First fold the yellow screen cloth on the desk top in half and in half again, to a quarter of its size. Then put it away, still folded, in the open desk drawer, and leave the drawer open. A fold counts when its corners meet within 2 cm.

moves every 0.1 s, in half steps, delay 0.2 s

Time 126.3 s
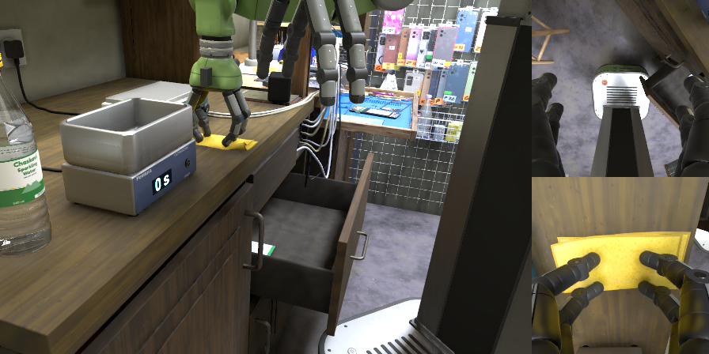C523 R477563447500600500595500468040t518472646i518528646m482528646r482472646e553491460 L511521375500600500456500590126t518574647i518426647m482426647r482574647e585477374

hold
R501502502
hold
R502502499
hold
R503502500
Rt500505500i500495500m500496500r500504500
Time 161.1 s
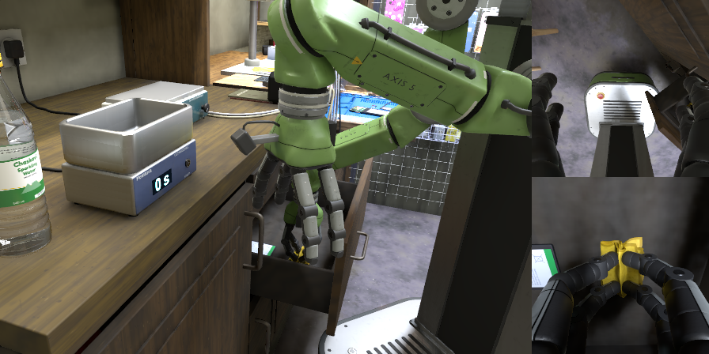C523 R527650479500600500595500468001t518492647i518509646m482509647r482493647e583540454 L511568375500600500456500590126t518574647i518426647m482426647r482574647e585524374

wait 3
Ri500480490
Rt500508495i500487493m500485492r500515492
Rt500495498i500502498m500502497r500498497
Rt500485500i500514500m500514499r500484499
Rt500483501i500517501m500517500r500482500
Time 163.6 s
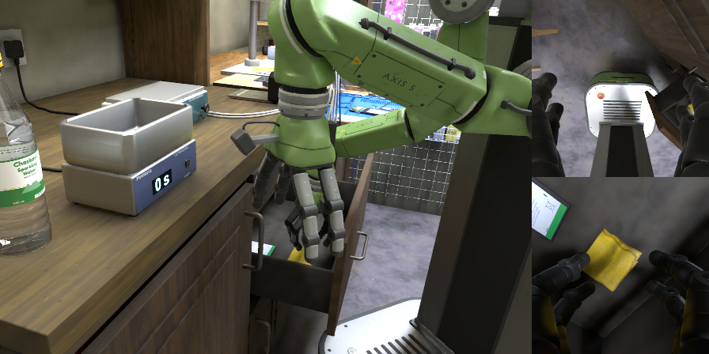C523 R535640481496600501587503549071t518456647i518543647m482543646r482457647e591536445 L511568375500600500456500590126t518574647i518426647m482426647r482574647e585524374

R523492508502432499500
R520494507499446498500
R518498504498458497500
R512500503498468497500
R508502501496478495500
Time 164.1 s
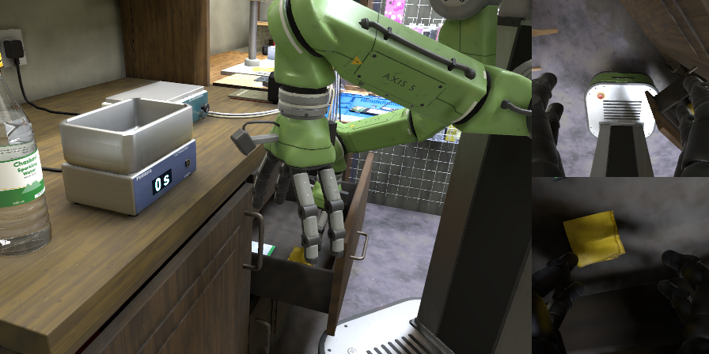C523 R540638483496600498545503589087t518449647i518551647m482551646r482449647e589534439 L511568375500600500456500590126t518574647i518426647m482426647r482574647e585524374

R508506497496486495500
R504510492498492494500
R501514487498496494500
R497516485498498494500
R494520482499498496500
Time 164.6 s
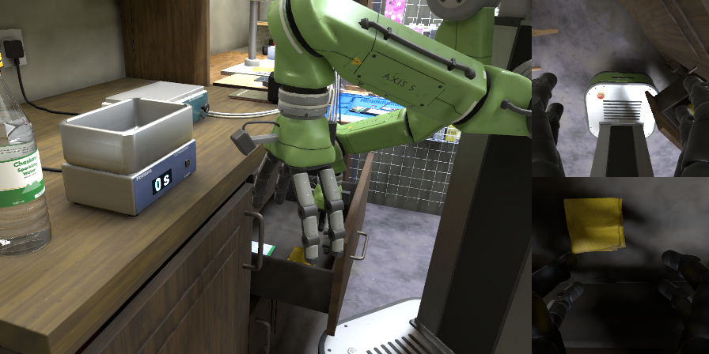C523 R542640482502600496534503594087t518449647i518551647m482551646r482449647e588535441 L511568375500600500456500590126t518574647i518426647m482426647r482574647e585524374

R493522480502500496500
R493524478502500496500
R493524480
R495522484502500499500
R499518488
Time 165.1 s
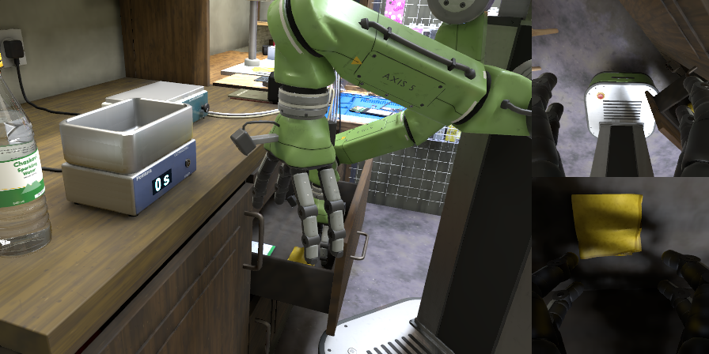C523 R540647477506600497533501594087t518449647i518551647m482551646r482449647e589537449 L511568375500600500456500590126t518574647i518426647m482426647r482574647e585524374

R501514492500502500500
R500510497
R500506500
hold
R502500499
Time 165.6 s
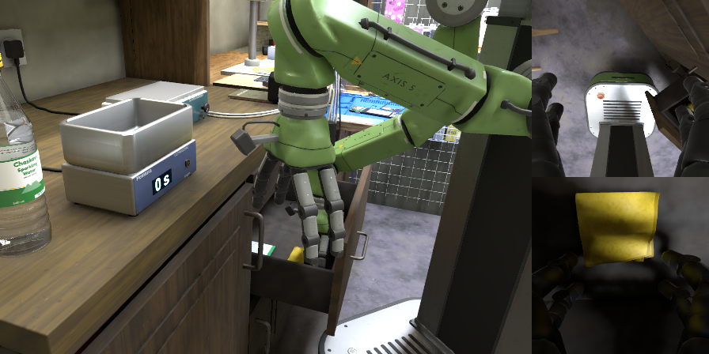C523 R540650475506600498534500594087t518449647i518551647m482551646r482449647e588538451 L511568375500600500456500590126t518574647i518426647m482426647r482574647e585524374

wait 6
R502502499t500503500i500497500m500497500r500503500
Rt500506500i500495500m500495500r500504500
R501500502t500511500i500487500m500487500r500512500
Rt500519498i500473498m500474498r500526498
Rt500529494i500458491m500460491r500540491
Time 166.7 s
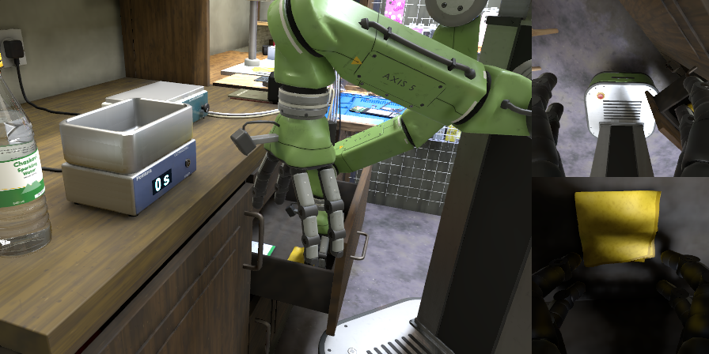C523 R540651475506600498534500594077t518455647i518548646m482546646r482453647e589538451 L511568375500600500456500590126t518574647i518426647m482426647r482574647e585524374

Rt500494500i500506500m500508500r500493500
hold
hold
Ri500513500
R502500499t500498500i500508500m500503500
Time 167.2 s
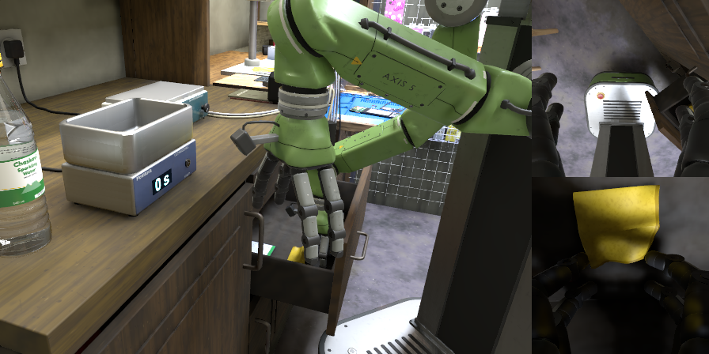C523 R540651475506600498534500594068t518456647i518541646m482542646r482458647e588538451 L511568375500600500456500590126t518574647i518426647m482426647r482574647e585524374

Rt500502500i500501500m500498500r500502500
Rt500505500i500491500m500492500r500507500
R500502500t500512499i500480498m500482498r500518498
Rt500519497i500471495m500473495r500527495
Rt500501500i500500501m500500501r500501500
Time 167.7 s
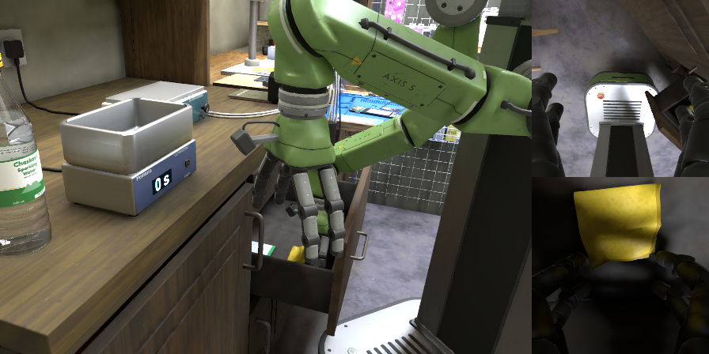C523 R540651475506600498534500594062t518461646i518539646m482537646r482462646e588538451 L511568375500600500456500590126t518574647i518426647m482426647r482574647e585524374

Rt500493501i500511502m500511502r500489502
hold
Ri500510501
R503502500i500508501
Ri500508501
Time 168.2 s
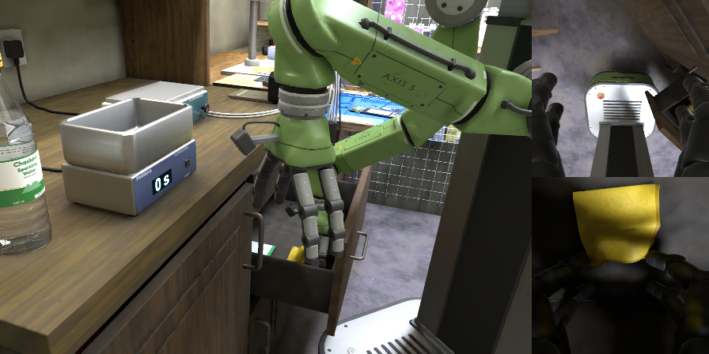C523 R540651475506600498534500594059t518461647i518536646m482539647r482461647e588538451 L511568375500600500456500590126t518574647i518426647m482426647r482574647e585524374

Rt500501500i500506501m500499500r500501500
R502504499i500506501m500499500
hold
hold
Ri500505502
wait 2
R500500500500500500500t500495500i500512501m500506500r500494500
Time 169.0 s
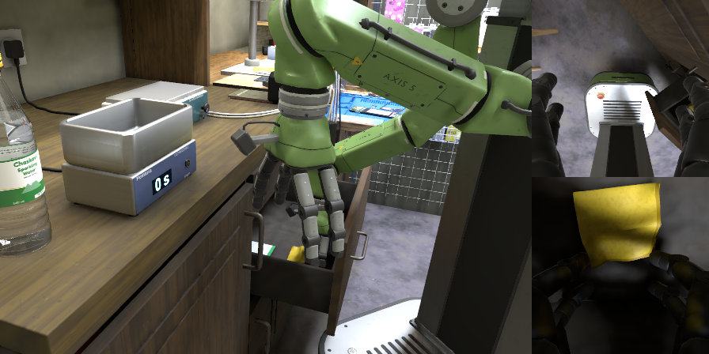C523 R540651475506600498534500594061t518461647i518538646m482539647r482461647e589538451 L511568375500600500456500590126t518574647i518426647m482426647r482574647e585524374

Rt500493500i500516500m500507500r500493500
Ri500515500
Ri500509499
Rm500502500
Ri500500499
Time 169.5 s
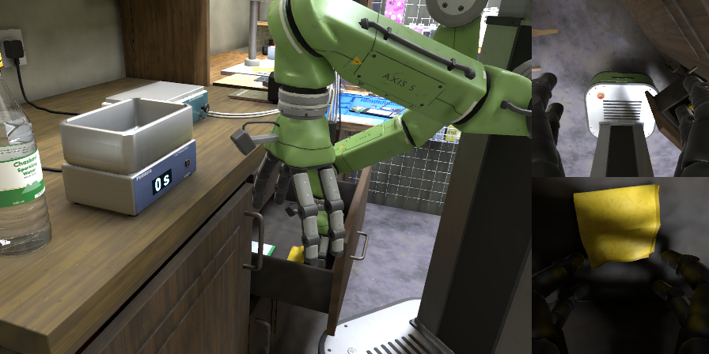C523 R540651475506600499534499594083t518455647i518553647m482545647r482455647e589538451 L511568375500600500456500590126t518574647i518426647m482426647r482574647e585524374

Ri500497500
Ri500493500
Ri500493500
Ri500493500
R502492503497500500500i500495500
R505476506i500496500
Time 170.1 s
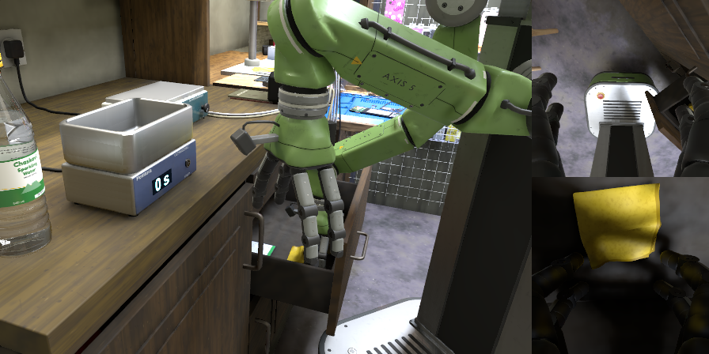C523 R540651475506600498534500594077t518454647i518548646m482546647r482455647e589538451 L511568375500600500456500590126t518574647i518426647m482426647r482574647e585524374

R506454515496500501500i500499500
R509436528491500502500i500501500
R512424536488500501500
R514420539488500501500
R516418538490500500500
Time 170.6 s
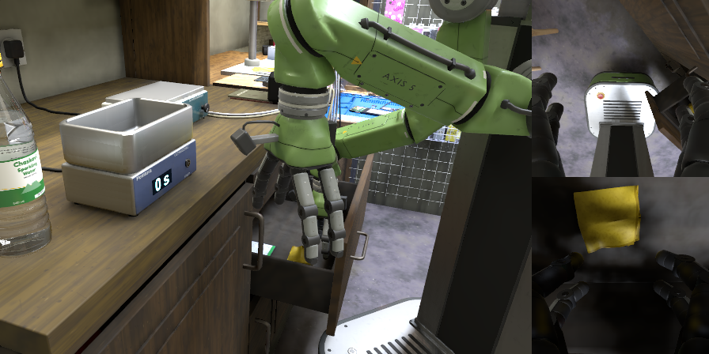C523 R541638480505600492534506594075t518454647i518545646m482546647r482455647e588535442 L511568375500600500456500590126t518574647i518426647m482426647r482574647e585524374

R515418534493500500500
R513414525
R513414515
R510422507502500499500
R507440500503500498500
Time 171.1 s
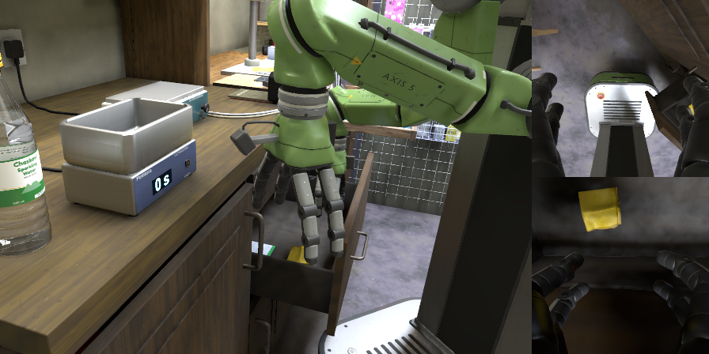C523 R545615487503599487534511593076t518454647i518546646m482546647r482455647e584531434 L511568375500600500456500590126t518574647i518426647m482426647r482574647e585524374

R503462498503500498500
R502484499
hold
hold
hold
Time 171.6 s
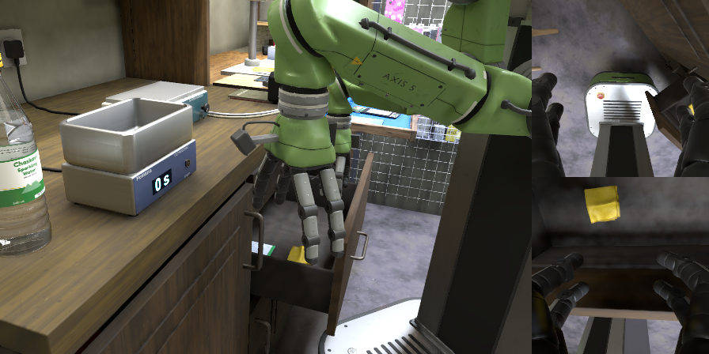C523 R546606487504599489534509594076t518454647i518546646m482546647r482455647e586529432 L511568375500600500456500590126t518574647i518426647m482426647r482574647e585524374

hold
hold
hold
hold
hold
